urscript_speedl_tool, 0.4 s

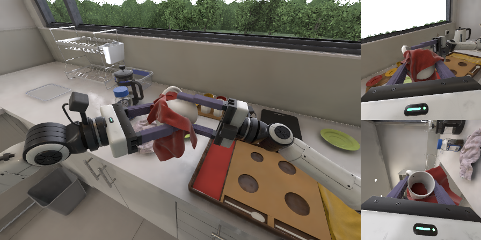R -2 232 331, -95 -13 30, -15 99 -4, 78. L -19 229 306, 84 13 52, 52 5 -85, 80. Base. Head -3 39. Camera 468, 0 63 78, 100 0 0

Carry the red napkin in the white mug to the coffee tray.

speedl(in_tool([0.000, 0.000, 0.000, 0.00, 0.00, 0.00]), a=5) # right
rq_move(117) # right
speedl(in_tool([0.002, 0.001, 0.024, 0.00, 0.00, 0.00]), a=5) # left
rq_move(102) # left
set_base([0.000, 0.000, 0.000])
set_head([0.00, 0.00])
